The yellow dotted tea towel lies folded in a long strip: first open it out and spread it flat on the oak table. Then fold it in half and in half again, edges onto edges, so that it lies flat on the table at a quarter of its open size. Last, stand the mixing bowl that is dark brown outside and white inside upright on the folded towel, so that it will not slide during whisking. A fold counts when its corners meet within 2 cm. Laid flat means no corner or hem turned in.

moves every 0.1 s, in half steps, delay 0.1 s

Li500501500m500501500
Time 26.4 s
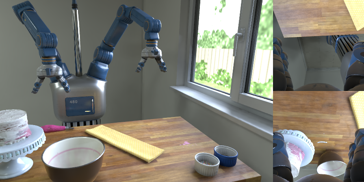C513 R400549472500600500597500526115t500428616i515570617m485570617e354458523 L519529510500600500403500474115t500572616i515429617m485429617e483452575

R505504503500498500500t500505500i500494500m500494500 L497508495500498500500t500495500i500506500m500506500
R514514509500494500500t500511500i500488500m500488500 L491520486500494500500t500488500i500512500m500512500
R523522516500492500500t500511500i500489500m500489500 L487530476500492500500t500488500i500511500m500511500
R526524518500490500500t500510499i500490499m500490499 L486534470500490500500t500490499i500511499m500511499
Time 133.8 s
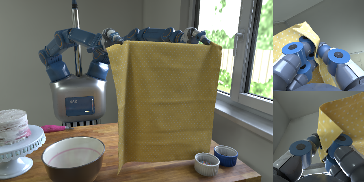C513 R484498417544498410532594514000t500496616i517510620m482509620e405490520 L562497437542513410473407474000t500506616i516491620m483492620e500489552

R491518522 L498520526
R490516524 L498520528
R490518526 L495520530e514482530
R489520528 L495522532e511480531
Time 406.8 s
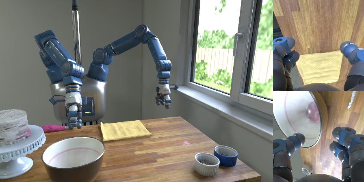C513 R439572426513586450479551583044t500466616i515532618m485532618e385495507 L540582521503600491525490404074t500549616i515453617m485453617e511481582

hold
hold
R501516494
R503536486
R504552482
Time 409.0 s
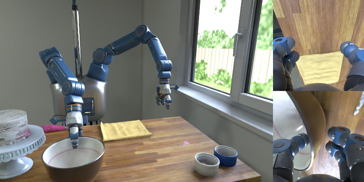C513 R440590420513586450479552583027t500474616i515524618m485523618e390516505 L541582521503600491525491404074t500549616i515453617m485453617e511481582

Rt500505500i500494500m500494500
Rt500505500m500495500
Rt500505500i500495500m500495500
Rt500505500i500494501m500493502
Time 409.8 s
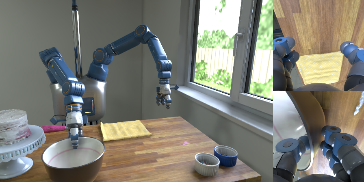C513 R440590420513586450479552583006t500485616i515514622m485513621e390516505 L541582521503600491525491404074t500549616i515453617m485453617e511481582

Rt500509494i500490495m500490495
Rt500516487i500483490m500482489
Rt500521482i500479486m500478485
Ri500481487m500479486
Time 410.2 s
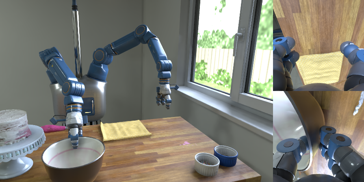C513 R440590420513586450479551583002t500485616i516509620m485510620e390516505 L541582521503600491525491404074t500549616i515453617m485453617e511481582

Rt500521483i499482487
hold
hold
hold
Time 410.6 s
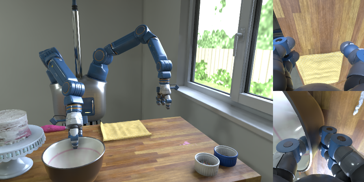C513 R440590420513586451479551583001t500486615i515510620m485510620e390517505 L541582521503600491525491404074t500549616i515453617m485453617e511481582

hold
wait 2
R500492500
hold
hold
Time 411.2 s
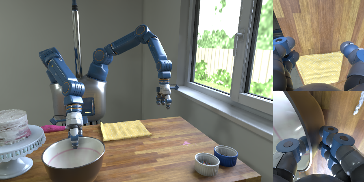C513 R440590420513586451478551583001t500486615i515510620m485510620e390517505 L541582521503600491525491404074t500549616i515453617m485453617e511481582

R500494500
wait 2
R501484504
R502472509
R505460515
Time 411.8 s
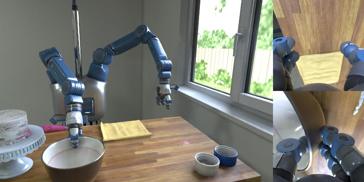C513 R440589420513586451478551584002t500486615i515510620m485510620e390516505 L541582521503600491525491404074t500549616i515453617m485453617e511481582

R507452524
R512448538
R514452553496498499500
R519462570496496499500i500481488m500481487
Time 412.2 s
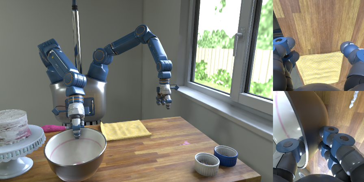C513 R442581425513586451478550584003t500484616i515510620m485510620e388503506 L541582521503600491525491404074t500549616i515453617m485453617e511481582

R522472581496494499500
R525480588496492499500
R526488590496488499500
R526492592496488499500
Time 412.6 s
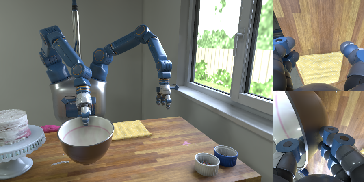C513 R446575442515586452475551582003t500484616i515511620m484510620e390487513 L541582521503600491525491404074t500549616i515453617m485453617e511481582

R526494592496488499500
R526494592496488499500
R526494592498488500500
R524494592498488500500
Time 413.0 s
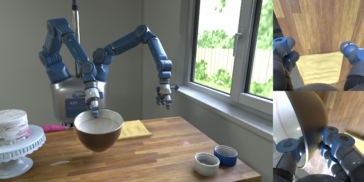C513 R452575462519586453467551580003t500484616i515511620m484510620e396476523 L541582521503600491525491404074t500549616i515453617m485453617e511481582

R526494592496488499500
R526494592496488499500
R526492592496488499500e551476588
R526494592496488499500e553480597
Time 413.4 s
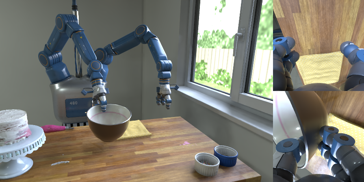C513 R457575482523586455460550576003t500484616i515511620m484510620e404469536 L541582521503600491525491404074t500549616i515453617m485453617e511481582

R528494591496488499500e554488603
R527496586496490499500t500523481i501481488m500482488e554496611
R526500584497492497500e557508624
R524504575497494497500e557518626
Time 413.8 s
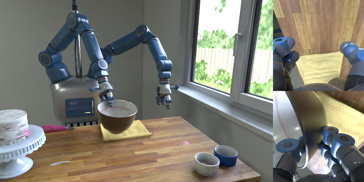C513 R463576502527586457453550573003t500484616i515511620m484510620e414466555 L541582521503600491525491404074t500549616i515453617m485453617e511481582

R522506565
R521506552495500497500
R517508543
R513506534
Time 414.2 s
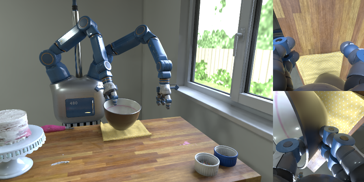C513 R467579517529586458451551571003t500484616i515511620m484510620e423470577 L541582521503600491525491404074t500549616i515453617m485453617e511481582

R508502527
R505500515
hold
R503494503497500497500
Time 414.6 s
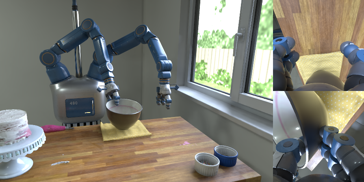C513 R468581522529586458451551571003t500484616i515511620m484510620e424472582 L541582521503600491525491404074t500549616i515453617m485453617e511481582

hold
hold
hold
hold
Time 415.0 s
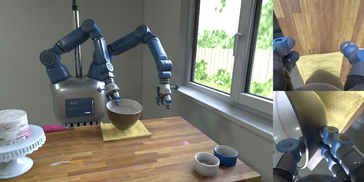C513 R469581522529586458451551571003t500484616i515511620m484510620e425473583 L541582521503600491525491404074t500549616i515453617m485453617e511481582

R502494500
R504496501
hold
hold
hold
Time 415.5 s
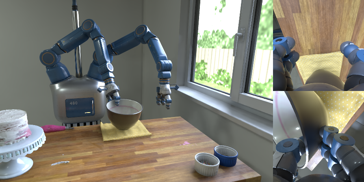C513 R469581522529586458451551571003t500484616i515511620m484510620e425473583 L541582521503600491525491404074t500549616i515453617m485453617e511481582

hold
Re495492485
Re494490482
Re493490478
Re493488478
Re491488475
Rt500523480i501482489m500482489e492488473
Re492488473
Re492486472
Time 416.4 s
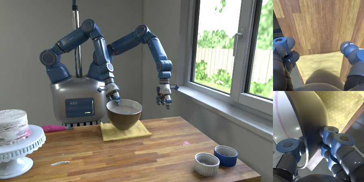C513 R469581522529586458451551571003t500484616i515511620m485510620e425473583 L541582521503600491525491404074t500549616i515453617m485453617e511481582

Re490486471
Re490486471
Re491486469
Re491486469
Re489486467
Re489484467
R501494502493500496500e492488472
R499498504489500493500e494492480
R493504504485500492500e501502496
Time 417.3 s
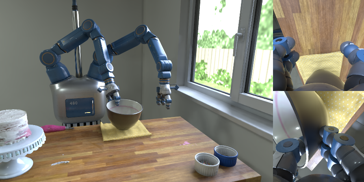C513 R469581522530585458452552571003t500484616i516511620m485510620e425473582 L541582521503600491525491404074t500549616i515453617m485453617e511481582

R485514505481502492500e510516517
R481518502477504493500e516526530
R482520498473504492500e521538540
R485518494478502491500t500524479e520538536
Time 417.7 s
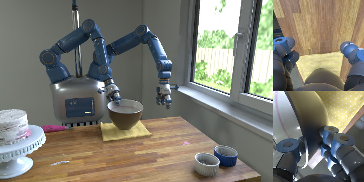C513 R470583523534582454454557568003t500484616i515511620m485510620e426474583 L541582521503600491525491404074t500549616i515453617m485453617e511481582

R494512499487500493500e514528520
R500510502e508518508
R498508501e506514508
R500504500e506514510
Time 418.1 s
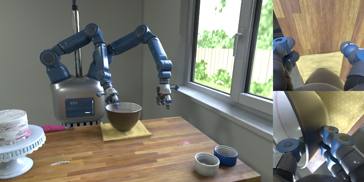C513 R468588523536576446456564562003t500484616i516511620m485510620e429480586 L541582521503600491525491404074t500549616i515453617m485453617e511481582

R500502502e504510507
R500500502495500497500e503506507
Ri500483490e502506509
Re502506511
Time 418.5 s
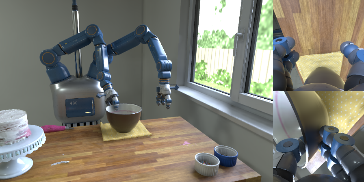C513 R468589522536576446456565562003t500484616i516511620m485510620e430481586 L541582521503600491525491404074t500549616i515453617m485453617e511481582

Re500502508
Re500502508
Re502504509
Re502504511
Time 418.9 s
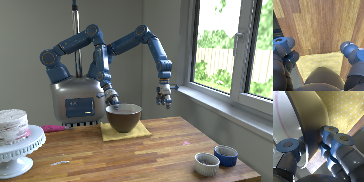C513 R468589522536576446456565562003t500484616i515511620m484510620e430481586 L541582521503600491525491404074t500549616i515453617m485453617e511481582

Re502506511
Re500504508
Re500502508
Re501502506
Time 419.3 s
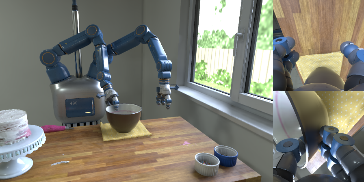C513 R468589522536576446456565562003t500484616i515511620m484510620e430481586 L541582521503600491525491404074t500549616i515453617m485453617e511481582

Re502504509
Re502504511
Re502504511
R500498502500500500500t500514490i500491495m500491495e500504508
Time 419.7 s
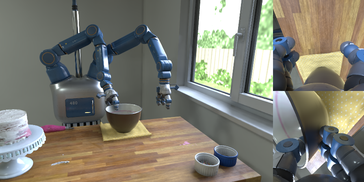C513 R468589522536576446456565562003t500484616i515511620m484510620e430481586 L541582521503600491525491404074t500549616i515453617m485453617e511481582

Rt500499500i500499500m500499500e500504508
Ri500502498m500502498
Rt500499499i500503497m500504497
R498500501t500500499i500505498m500506499
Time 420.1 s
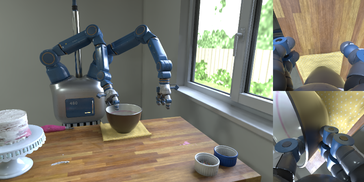C513 R468589522536577447456564563007t500481617i515512621m484511620e429481587 L541582521503600491525491404074t500549616i515453617m485453617e511481582

Rt500499499i500504498m500505498
Rt500492499i500512499m500510499
Rt500488499i500515499m500514499
Rt500488500i500514500m500515500
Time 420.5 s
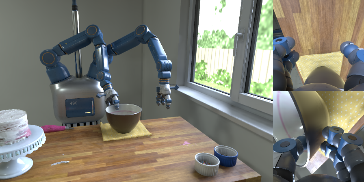C513 R468589522536576446456565562014t500480616i515516618m484516617e430481587 L541582521503600491525491404074t500549616i515453617m485453617e511481582

hold
Rt500496500
hold
hold
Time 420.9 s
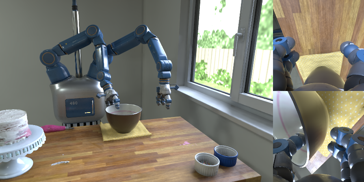C513 R468589523536576446456565562038t500468616i515529618m484529617e430481587 L541582521503600491525491404074t500549616i515453617m485453617e511482582

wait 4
R500498500
hold
hold
R498490501
R497478505502500500500
R492464508505500503500
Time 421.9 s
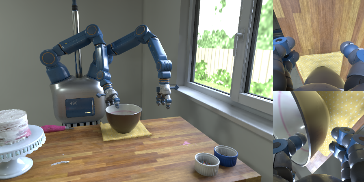C513 R468587523536576446456565562040t500468616i515530618m484530617e429481587 L541582521503600491525491404074t500549616i515453617m485453617e511482582

R490452508507500504500
R482442506507500504500
R470434503509502506500
R454434495512504509500
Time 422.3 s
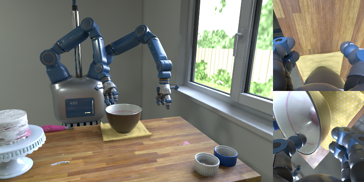C513 R464576524534580450454560566040t500468616i515530618m484531617e423470587 L541582521503600491525491404074t500549616i515453617m485453617e511482582

R436442485514506509500
R418458475515510508500
R409474467513512507500
R408484464513514507500
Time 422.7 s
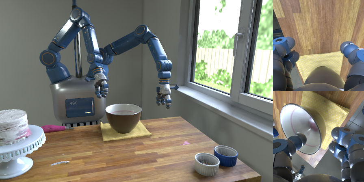C513 R449565520526586457455550574040t500468616i515530618m484531617e410456580 L540582521503600491525491404074t500549616i515453617m485453617e511482582

R406488462511516507500
R410490463511516507500
R416492466511514507500
R425492470509512504500
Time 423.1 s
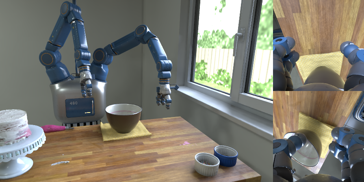C513 R430563512518591462462541583040t500468616i515530618m484531617e398449569 L541582521503600491525491404074t500549616i515453617m485453617e511482582

R434492474507512504500
R443494479505510503500
R455496481505508503500e469492474
R470496487e478494480
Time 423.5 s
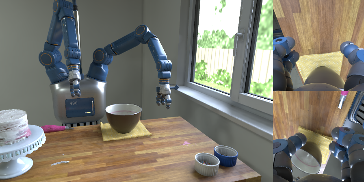C513 R416561507513593466467536587040t500468616i515530618m484531617e389446562 L541582521503600491525491404074t500549616i515453617m485453617e511482582

R487498495e492498492
hold
hold
hold
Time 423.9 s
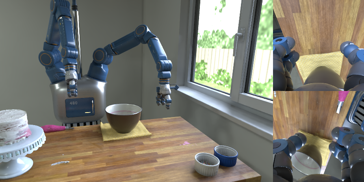C513 R413561506511594467468535588040t500468616i515530618m484531617e386445559 L541582521503600491525491404074t500549616i515453617m485453617e511481582

hold
hold
R498500500
hold
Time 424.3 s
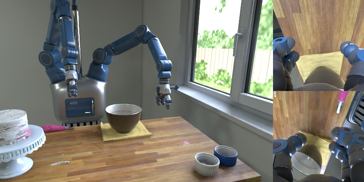C513 R413561506511594467468535588040t500468616i515530618m484531617e386445560 L540582521503600491525491404074t500549616i515453617m485453617e511481582

hold
hold
hold
hold
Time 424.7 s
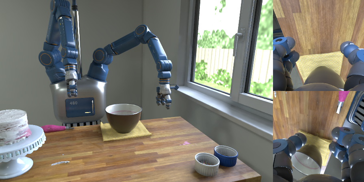C513 R413561505511594467468535588040t500468616i515530618m484531617e386445559 L540582521503600491525491404074t500549616i515453617m485453617e511481582

hold
hold
hold
hold
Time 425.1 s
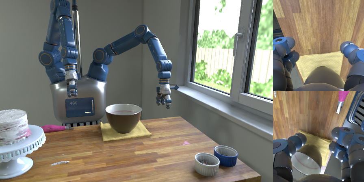C513 R413561505511594467468535588040t500468616i515530618m484531617e386445559 L541582521503600491525491404074t500549616i515453617m485453617e511481582

done
